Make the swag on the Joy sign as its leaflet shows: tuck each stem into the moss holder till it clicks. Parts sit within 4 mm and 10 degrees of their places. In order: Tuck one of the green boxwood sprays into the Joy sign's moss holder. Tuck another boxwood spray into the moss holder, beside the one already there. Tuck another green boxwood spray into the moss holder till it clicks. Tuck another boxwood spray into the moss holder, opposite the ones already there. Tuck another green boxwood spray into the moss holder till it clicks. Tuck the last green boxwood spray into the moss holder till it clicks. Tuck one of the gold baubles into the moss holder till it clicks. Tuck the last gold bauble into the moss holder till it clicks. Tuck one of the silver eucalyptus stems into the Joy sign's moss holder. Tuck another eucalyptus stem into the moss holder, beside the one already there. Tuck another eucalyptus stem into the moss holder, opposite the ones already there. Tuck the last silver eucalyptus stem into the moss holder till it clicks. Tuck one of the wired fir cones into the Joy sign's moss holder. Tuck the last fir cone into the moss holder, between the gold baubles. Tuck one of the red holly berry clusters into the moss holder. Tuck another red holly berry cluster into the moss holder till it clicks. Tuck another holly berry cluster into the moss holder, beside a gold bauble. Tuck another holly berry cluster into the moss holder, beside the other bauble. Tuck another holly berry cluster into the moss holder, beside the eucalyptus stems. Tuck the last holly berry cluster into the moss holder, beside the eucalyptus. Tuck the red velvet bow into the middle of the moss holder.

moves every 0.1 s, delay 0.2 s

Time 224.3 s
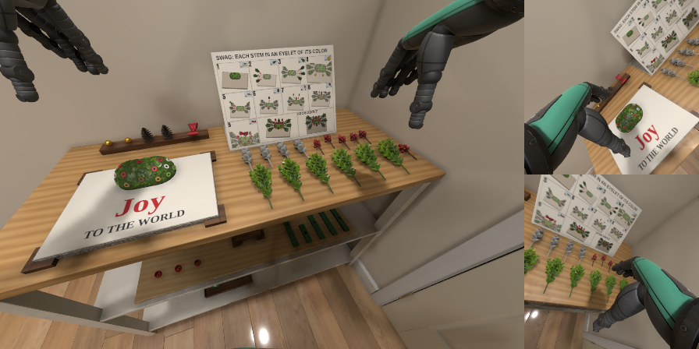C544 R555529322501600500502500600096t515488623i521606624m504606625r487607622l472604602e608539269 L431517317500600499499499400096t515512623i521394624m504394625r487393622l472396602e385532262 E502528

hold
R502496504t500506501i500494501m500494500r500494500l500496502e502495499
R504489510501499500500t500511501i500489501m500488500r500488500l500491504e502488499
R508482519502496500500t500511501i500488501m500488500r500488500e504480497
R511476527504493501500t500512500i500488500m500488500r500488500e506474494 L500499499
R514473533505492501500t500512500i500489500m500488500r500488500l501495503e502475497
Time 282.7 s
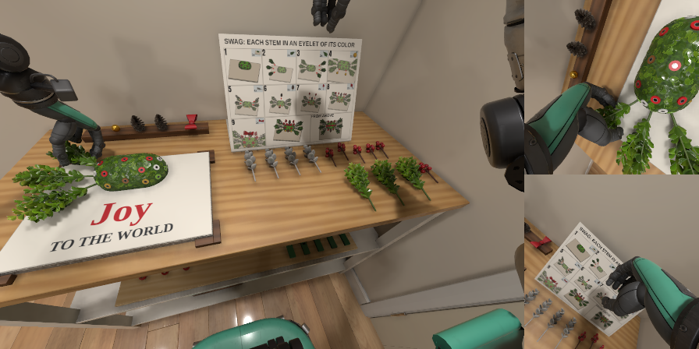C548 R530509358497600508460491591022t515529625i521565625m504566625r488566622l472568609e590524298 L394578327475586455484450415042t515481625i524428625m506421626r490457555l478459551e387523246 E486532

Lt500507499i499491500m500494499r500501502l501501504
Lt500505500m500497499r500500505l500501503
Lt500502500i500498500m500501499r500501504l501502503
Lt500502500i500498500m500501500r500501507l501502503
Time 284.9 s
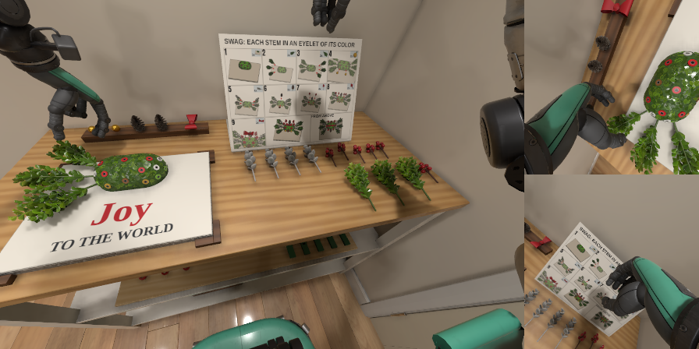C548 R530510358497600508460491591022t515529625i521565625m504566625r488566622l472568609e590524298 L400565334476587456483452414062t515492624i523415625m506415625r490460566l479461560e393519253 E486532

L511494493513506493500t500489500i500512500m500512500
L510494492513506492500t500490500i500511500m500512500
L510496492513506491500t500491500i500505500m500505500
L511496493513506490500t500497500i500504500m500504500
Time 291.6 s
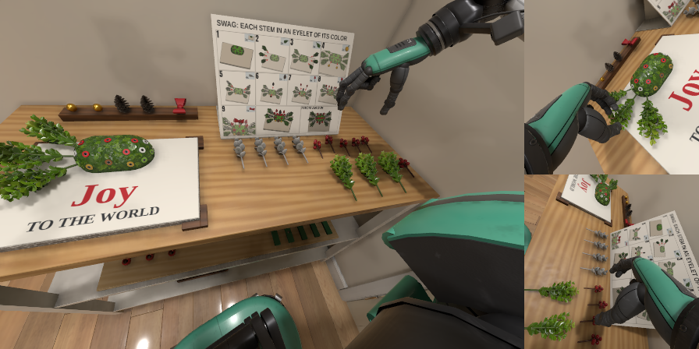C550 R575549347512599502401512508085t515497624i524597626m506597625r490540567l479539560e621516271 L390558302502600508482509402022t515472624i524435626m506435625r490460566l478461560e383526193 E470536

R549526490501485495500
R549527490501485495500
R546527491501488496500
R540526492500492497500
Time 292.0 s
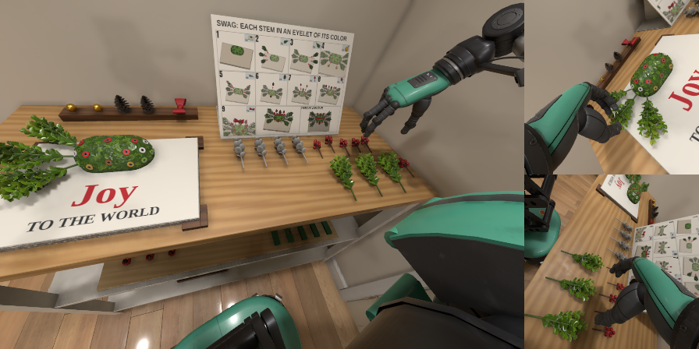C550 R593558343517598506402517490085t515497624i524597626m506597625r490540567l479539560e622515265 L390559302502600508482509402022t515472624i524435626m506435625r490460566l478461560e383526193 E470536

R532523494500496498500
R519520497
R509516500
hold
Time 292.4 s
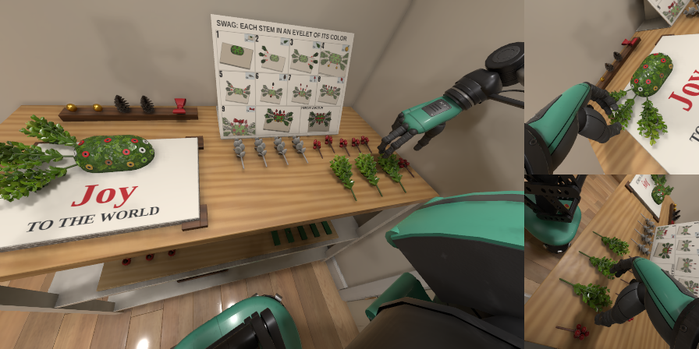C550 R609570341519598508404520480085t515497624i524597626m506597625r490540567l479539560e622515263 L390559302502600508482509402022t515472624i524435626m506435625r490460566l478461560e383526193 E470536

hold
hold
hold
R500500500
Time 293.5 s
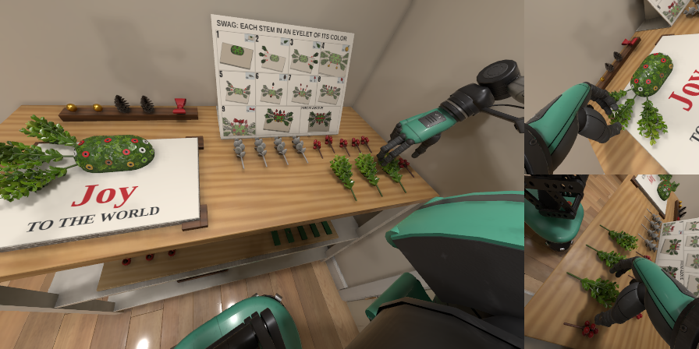C550 R610575340519598508404520479085t515497624i524597626m506597625r490540567l479539560e623515263 L390559302502600508482509402022t515472624i524435626m506435625r490460566l478461560e383526193 E470536

R503516501
R502511501
hold
hold
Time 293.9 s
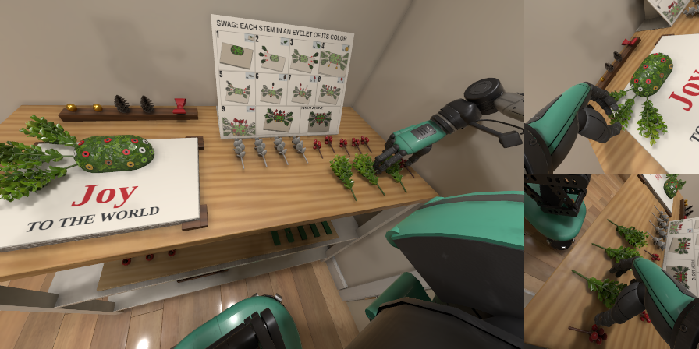C550 R611582340519598509404520479085t515497624i524597626m506597625r490540567l479539560e623516263 L390559302502600508482509402022t515472624i524435626m506435625r490460566l478461560e383526193 E470536

hold
Rt500505500i500496500m500495500
hold
Rt500505500i500496500m500495500
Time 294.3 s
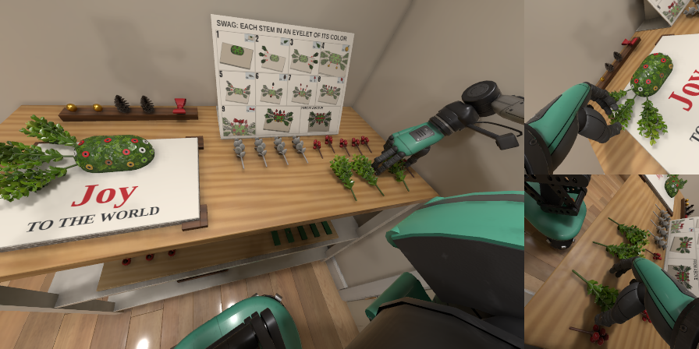C550 R611582340519598509404520479080t515500624i524595626m506594625r490540567l479539560e623516263 L390559302502600508482509402022t515472624i524435626m506435625r490460566l478461560e383526193 E470536

Rt500505500i500496500m500495500
Rt500505500i500496500m500495500
Rt499505500i500496500m500495500
Rt499505500i500496500m500495500
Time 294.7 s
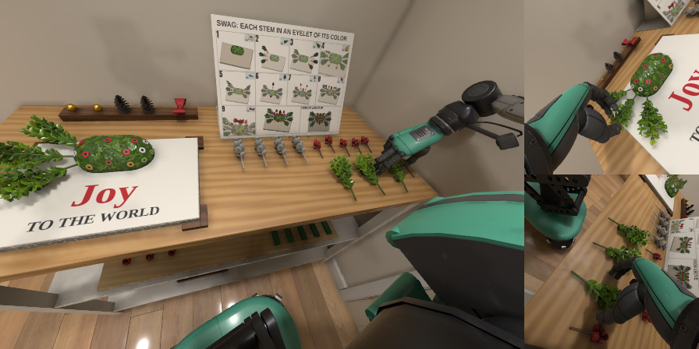C550 R611582340519598509404520479070t516505624i524590626m506589625r490540567l479539560e623516263 L390559302502600508482509402022t515472624i524435626m506435625r490460566l478461560e383526193 E470536

Rt500504500i500496500m500495500
Rt500504500i500496500m500495500
Rt500504500i500496500m500495500
Rt500504500i500495500m500495500
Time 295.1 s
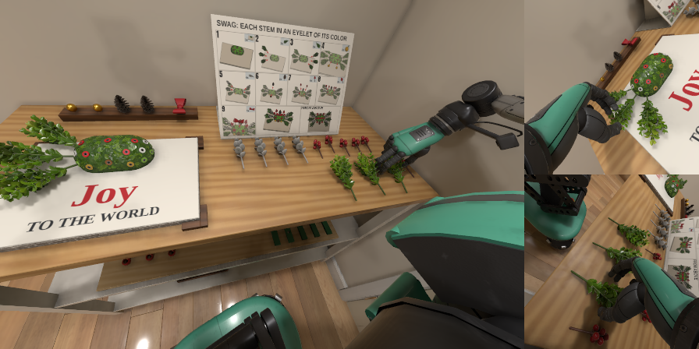C550 R611582340519598509404520479059t515510624i524585626m506583625r490540567l479539560e623516263 L390559302502600508482509402022t515472624i524435626m506435625r490460566l478461560e383526193 E470536

Rt500504500i500495500m500495500
Rt500504500i500495500m500495500
Rt500504500i500495500m500495500
Rt500504500i500495500m500495500
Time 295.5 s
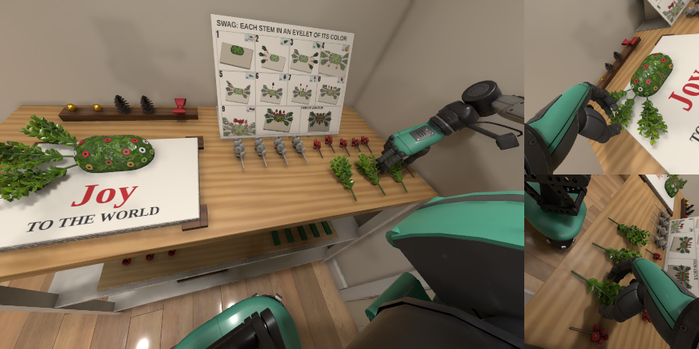C550 R611582340519598509404520479048t515515624i523579626m506576625r490540567l479539560e623516263 L390559302502600508482509402022t515472624i524435626m506435625r490460566l478461560e383526193 E470536

Rt500504500i500495500m501495500
Rt500504500i500495500m501495500
Rt500501500i500495500m500498500
R500499500t500499500i500495500m499500500
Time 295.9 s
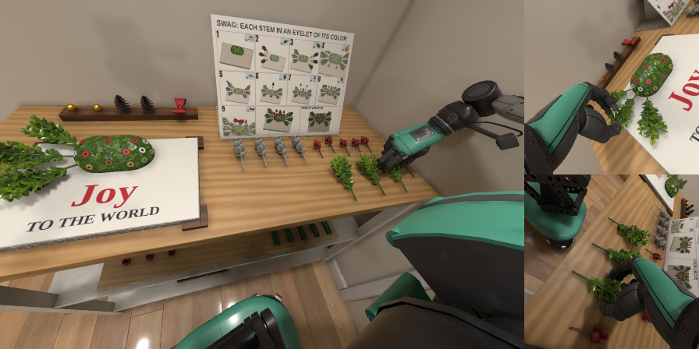C550 R611582340519598509404520479038t515518625i523572626m507571626r490540567l479539560e623516263 L390559302502600508482509402022t515472624i524435626m506435625r490460566l478461560e383526193 E470536

R500496500i500494500m500501500
R501491500i500494500
R501486499i500494500
R500482499i500494500
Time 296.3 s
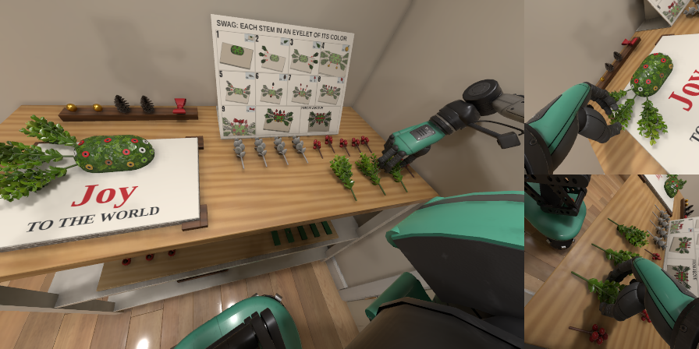C550 R611581340519598509404520479037t515517625i524566626m506571626r490540567l479539560e623516263 L390559302502600508482509402022t515472624i524435626m506435625r490460566l478461560e383526193 E470536

R499479500t500505499i500498499m500498499
R500480500t501511499i500497499m500495499r500500498l500500498
R500484500t501516498i499495498m500493498r500500497
R500489500i499493498r500500497l501500497
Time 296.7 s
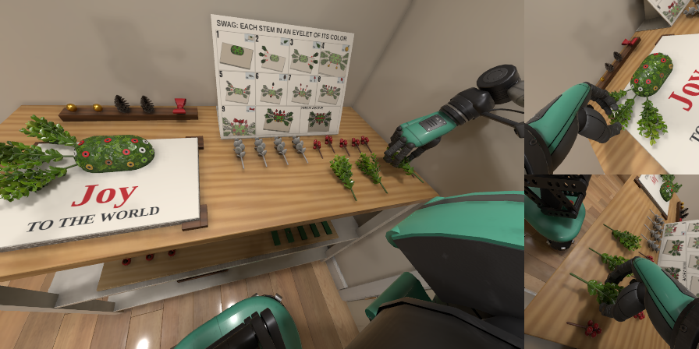C550 R611572340519598509405521479033t515519624i524565626m507569625r490540565l479539559e623515262 L390559302502600508482509402022t515472624i524435626m506435625r490460566l478461560e383526193 E470536

Rt502514497i498490497m499494498r500500497
Rr500500497l501500497
Rr500500497
Rr500500497l500500498
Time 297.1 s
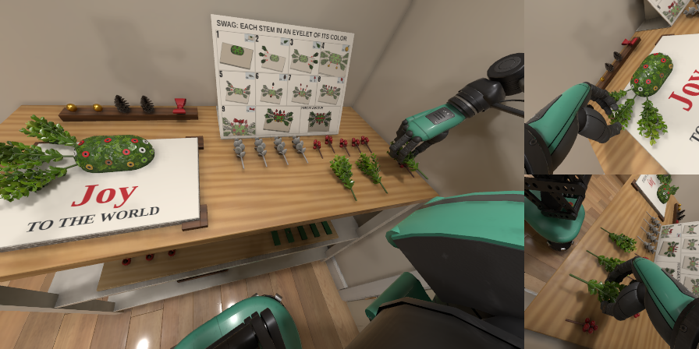C550 R611570340519598509404521479031t515520624i524565626m506568625r490540562l479539555e623515262 L390559302502600508482509402022t515472624i524435626m506435625r490460566l478461560e383526193 E470536

Rr500500497l500500498
hold
Rt502514498r500501498l500501498
hold
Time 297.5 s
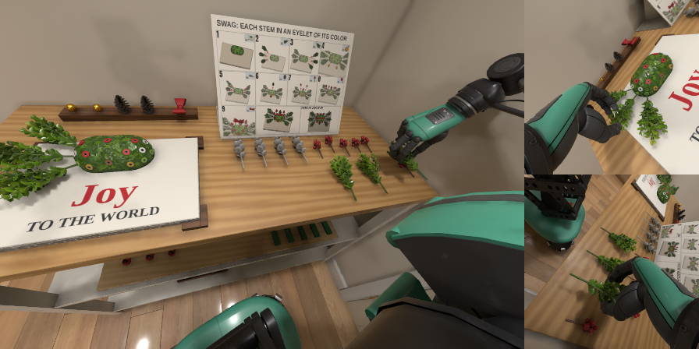C550 R611570340519598509404521479031t515520624i524564626m506568625r490540558l479540553e623515262 L390559302502600508482509402022t515472624i524435626m506435625r490460566l478461560e383526193 E470536

R496497497
R489492492r500501499l500501499
R479487486
R469485479500500501500
R462483474i499490497r499501499l500501499
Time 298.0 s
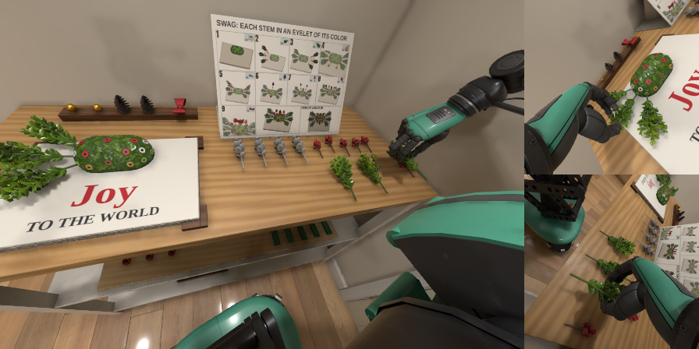C550 R605567335519598509405521479031t515520624i524564626m506568625r490541557l478541551e623513259 L390559302502600508482509402022t515472624i524435626m506435625r490460566l478461560e383526193 E470536

R458481472t502515497i499489497
R455481471t502517497m500493498r499501499
R453482472t502518496i498488497r500501499
R451485473
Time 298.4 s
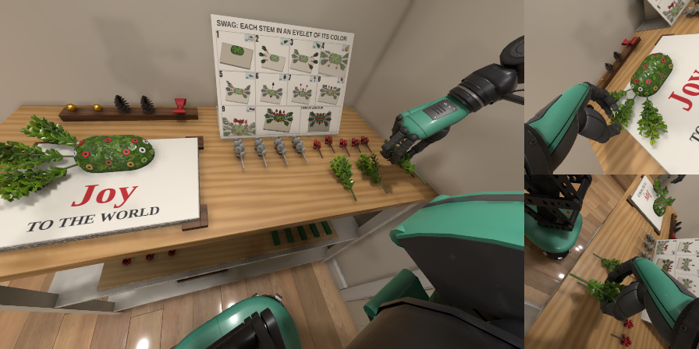C550 R587559323519598510405521479031t515520624i524564626m506568625r490542556l478542551e623511249 L390559302502600508482509402022t515472624i524435626m506435625r490460566l478461560e383526193 E470536

R449487475
R448489477
R447490480
R445493482499500502500
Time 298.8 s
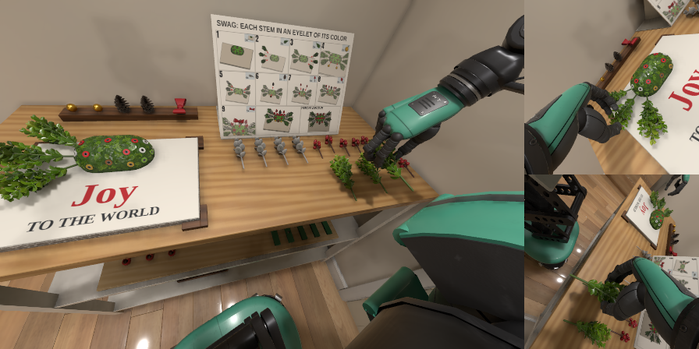C550 R569555314520598510405522479030t514520624i524564626m506568625r490543556l478542551e622509246 L390559302502600508482509402022t515472624i524435626m506435625r490460566l478461560e383526193 E470536

R444495484
R444497485
R443499487
R444501489499500501500
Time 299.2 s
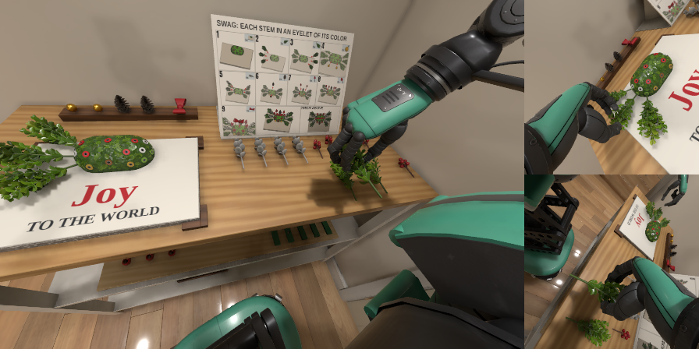C550 R543553306520598509405521479030t514521624i524564626m506568625r490543556l478542551e622510257 L390559302502600508482509402022t515472624i524435626m506435625r490460566l478461560e383526193 E470536

R448503491499499500500
R452504493499500500500
R459505495500506501500
R465504497500511502500t504518496m500492497e463559554
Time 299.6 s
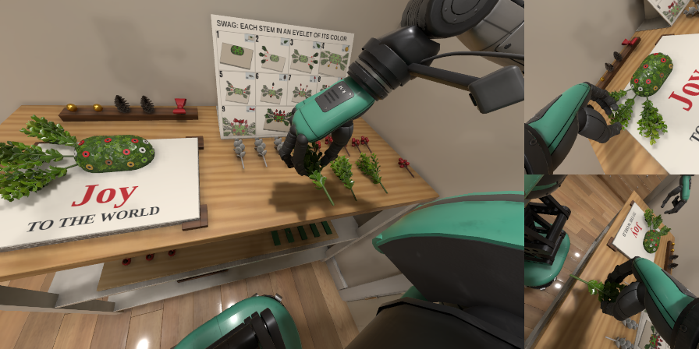C550 R523554302520598509405522479030t514521624i524563626m506568625r490543556l478542551e616521285 L390559302502600508482509402022t515472624i524435626m506435625r490460566l478461560e383526193 E470536

R472503498501515501500e465541538
R478502498502518500500e475519524
R483503498502520499500e481508517
R485503499501520500500
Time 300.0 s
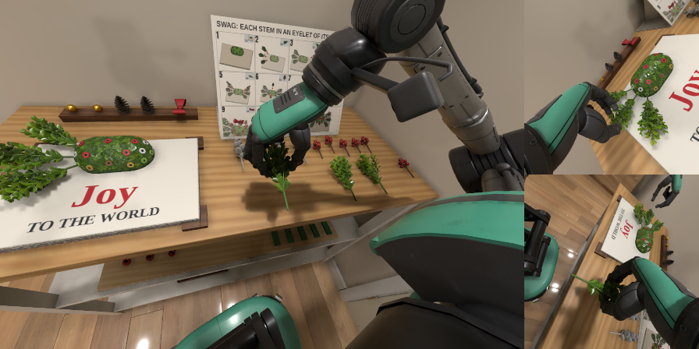C549 R512556302521598506402521503030t515521624i524563626m506568625r490543556l478542551e602540302 L390559302502600508482509402022t515472624i524435626m506435625r490460566l478461560e383526193 E470536

R485504500501520500500
R485504500501520499500
R485504500501519499500
R485504500501519499500
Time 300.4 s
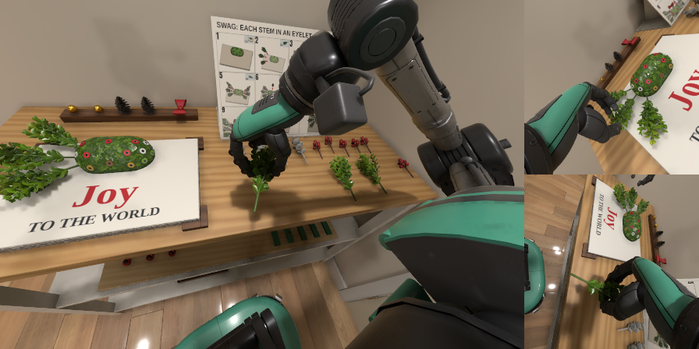C549 R506558302523597500407521531029t516521624i524563626m506568625r490543556l478542551e593543309 L390559303502600508482509402022t515472624i524435626m506435625r490460566l478461560e383526193 E470536

R485504501501520499500
R485504501501520499500e477493513
R486504501501520499500e481484511
R487504501501520499500t501517496i498489496e482481510
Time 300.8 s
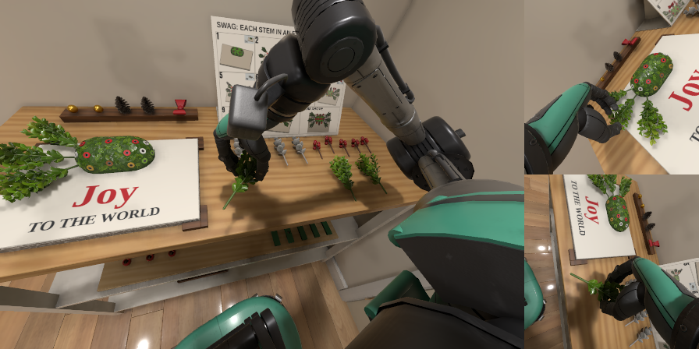C549 R500559302523597495418522554030t516521624i524563626m506568625r490543556l478542551e582543315 L390559302502600508482509402022t515472624i524435626m506435625r490460566l478461560e383526193 E470536

R486504502501520499500e481481510
R486505502501520499500e480480509
R486505502501520499500e478479507
R486505502501520499500e479478506
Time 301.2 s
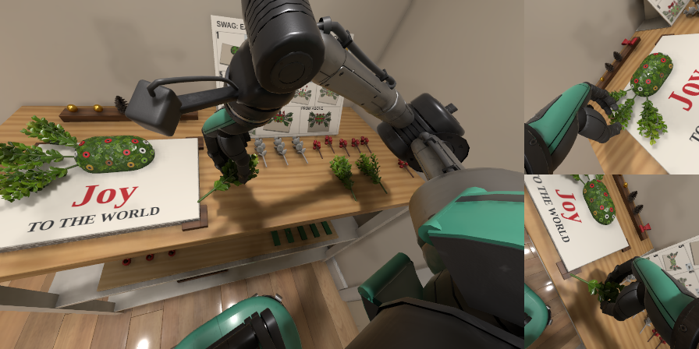C550 R494561302522597490438522575030t514520624i524563626m506567625r490543556l478542551e574535319 L390559302502600508482509402022t515472624i524435626m506435625r490460566l478461560e383526193 E470536

R487505502501520499500e479477505
R487505503500520499500e480479504
R487505503500520499500e479478502
R486505503500520499500e477475500
